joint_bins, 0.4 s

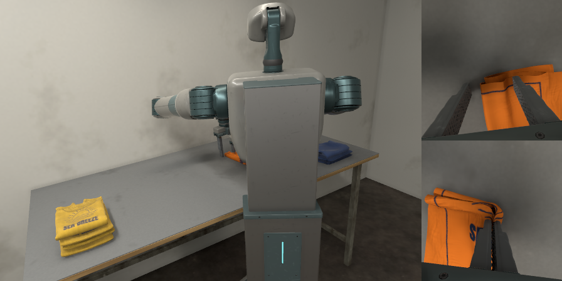R joints 69 1 -93 105 61 -99 65, 470 100 31, 17 -8 -98, -60 78 -17, 3. L joints 76 40 -94 103 76 -77 -78, 593 196 25, 3 -4 -100, 61 -79 5, 71. Torso joints 722. Base. Camera -946 118 665, 93 10 -34, 8 -99 -8

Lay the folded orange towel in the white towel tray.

128 128 128 128 128 128 128 2 129 128 126 128 128 130 128 142 128 128 128 128
